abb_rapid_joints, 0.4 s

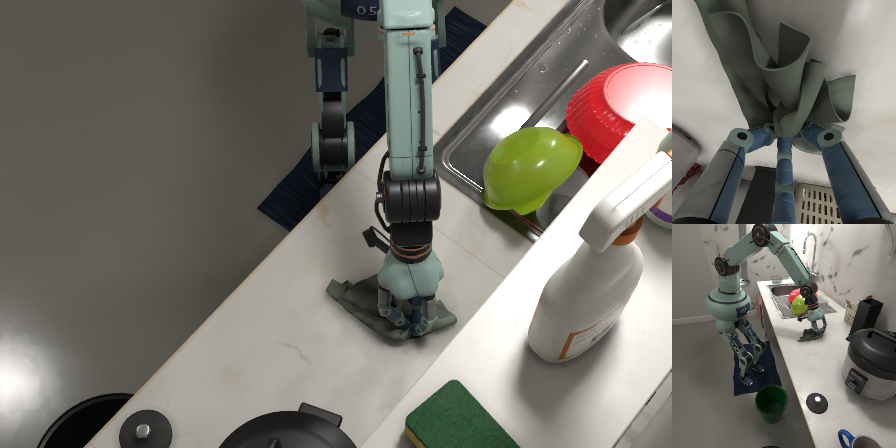R joints 1 49 80 0 21 -97, 660 -17 819, 37 -1 -93, -9 99 -5, 1, tips 0 -6 147, 6 7 146, -8 6 147. Torso joints 265. Camera 1277 -142 2401, -45 1 -89, 8 100 -2
MoveAbsJ [1.3,48.6,80.5,0.1,20.6,-97.0], vmax, fine, tool0;
g_MoveTo 1.0;
Set_thumb [0.0,-6.4,147.1];
Set_index [6.1,7.0,146.1];
Set_middle [-8.0,5.6,147.2];
Set_torso [264.7];

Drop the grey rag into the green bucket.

MoveAbsJ [0.6,52.6,72.5,0.8,24.2,-98.0], vmax, fine, tool0;
g_MoveTo 45.6;
Set_thumb [0.0,26.6,121.8];
Set_index [-28.5,-16.8,110.2];
Set_middle [28.7,-16.6,109.6];
